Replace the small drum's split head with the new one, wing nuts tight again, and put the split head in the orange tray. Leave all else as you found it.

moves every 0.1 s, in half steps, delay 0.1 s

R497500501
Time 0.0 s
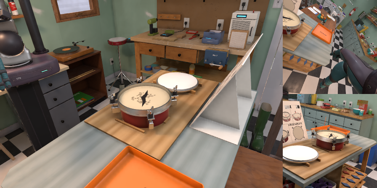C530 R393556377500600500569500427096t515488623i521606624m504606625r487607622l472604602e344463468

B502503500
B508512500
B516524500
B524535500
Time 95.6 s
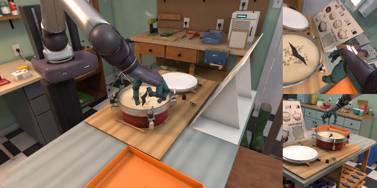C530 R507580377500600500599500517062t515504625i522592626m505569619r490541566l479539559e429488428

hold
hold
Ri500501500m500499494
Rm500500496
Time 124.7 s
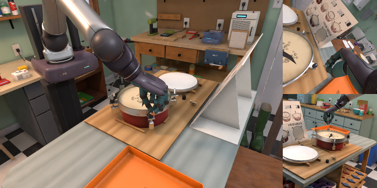C530 R509583367500600500600500501000t515538624i524550625m507553625r490542556l478542551e432492425

R503508465498546499500
R504510469498546499500t502509497r500501500
R504516469498546499500
R504526469498538499500
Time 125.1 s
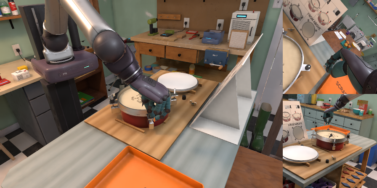C530 R510584360500600500597500475000t515538624i524550625m507553624r490542556l478542551e436493427

R503546471500528500500
R501576477500516500500
R498598484
R497598490
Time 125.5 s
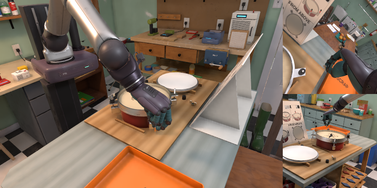C530 R511591355500600500590500457000t515538624i524550625m507553624r490543556l478542551e440496427

R495584496e510544470
R496562500
R497544503
R499532502
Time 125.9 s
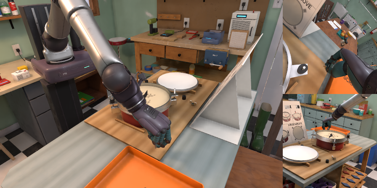C530 R511606354500600500590500456000t515538624i524550625m507553624r490543556l478542551e442504422

R499522502
hold
R497504501t502508498m499497499
hold
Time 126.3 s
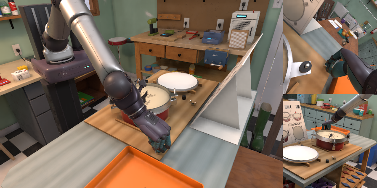C530 R511611354500600500590500456000t515538624i524550625m507553624r490543556l478542551e442506420

hold
Rt501504499i499497499m500498499
Rt500501500i500499500m500499500
Rt500498500i500502500m500502500
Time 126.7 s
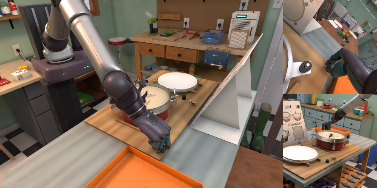C530 R511610354500600500590500456000t515539624i524551626m506553625r490543556l478542551e442506420

Rt500496500i500504500m500504500
Rt500491500i500510500m500509500r500499501l500499501
Rt500484500i500517499m500512500r500498504l501498504
Rt500483500i500513499r500499504l500499503
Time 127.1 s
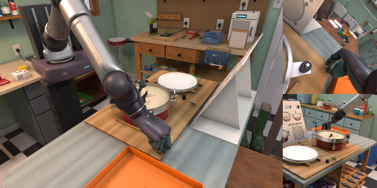C530 R511611354500600500590500456006t515536624i524555626m506558625r490542556l478542551e442506420

Rt500490500i500507500r500499507l501498505
Rt500501500l500500503
Rt500505500r500499505l500500503
R497490501r500500502l500500502
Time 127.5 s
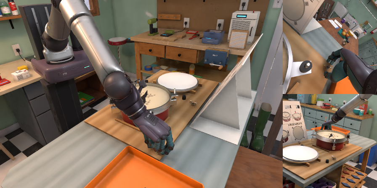C530 R511611354500600500590500456031t515521624i524568625m506567625r490540563l478540556e442506420

R497474501
R497446501r500500501
R495410502l501500501
R494384504
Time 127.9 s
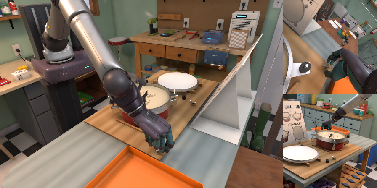C530 R511607354500600500590500456027t515526624i524568626m506567625r490540566l478540558e442504421

R494378510l500499501
R493394517500496500500m500501500
R491424527500484500500
R490450535500470500500t500499500i500501500m500502500
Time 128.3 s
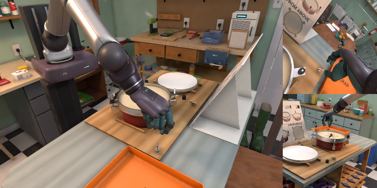C530 R510589356500600500590500457027t515526624i524568626m506567625r490540566l478539559e439495428

R488472545500460500500e475482498
R488484551500454500500t500498501i500502500m500502500
R489494560500450500500
R488498562500450500500
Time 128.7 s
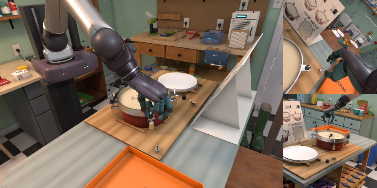C530 R509583362500600499597500475029t515525624i524569626m506569625r490540566l478539560e434490429

R487500564500450500500i500501500
R488508558502452501500t500499500m500501500
R491520548503460499500
R492536536502472501500
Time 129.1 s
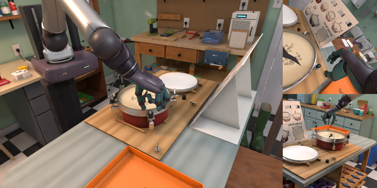C530 R507583372500600499600500504032t515523625i524570626m506570625r490540566l478539560e430489428

R494548521
R496552511500494500500
R499546504
R499534502
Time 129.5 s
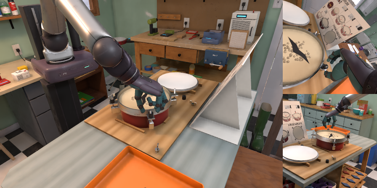C530 R506590377500600500599500516033t515523625i524570626m506571625r490540566l478539560e430491425

hold
R499508502
hold
R497500501t500511500i500490500m500491500
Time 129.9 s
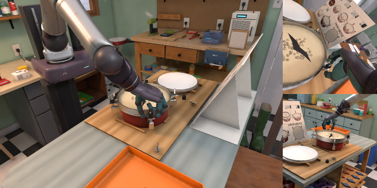C530 R507594377500600500599500516033t515523625i524570626m506571625r490540566l478539560e431493423

Rt500514500i500487500m500488500
Rt500509500i500491500m500488500
Rt501506498i499496499m500498499r500500499
Rt501508497i499497498m500497497r500500497l501501498
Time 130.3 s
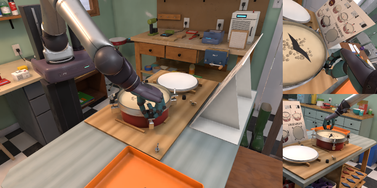C530 R507594377500600500599500516013t515534625i524560626m506562626r490540566l478539560e431493423

Rt501513495i498494497m500494496
R497496501r500500497l501501497
R499486502i499493498r500500497
R499478502r500500497l500500498
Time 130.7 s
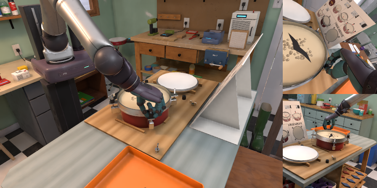C530 R507595377500600500599500516010t515536623i523560625m506562625r490540563l479540557e430493423

R499472502r500500497l500500498
R499470502m500496499r500500497l500500498
R499470502
R497468501r500501497l500501498
